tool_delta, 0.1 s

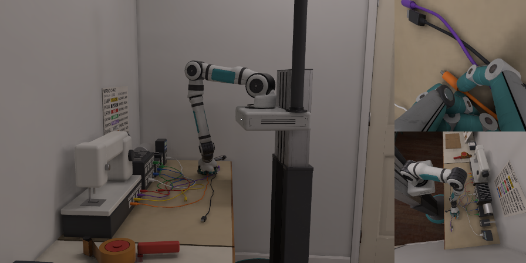R 61 555 1969, 4 74 67, -62 54 -56, 24, tips 0 25 112, 9 -5 134, -16 -19 80, -7 8 134, -27 -9 147. Base. Camera 561, 0 15 99, 100 0 0

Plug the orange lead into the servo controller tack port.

R501501503500500500496t500503494i493505493m503500510r506494493l500500500 B500500500
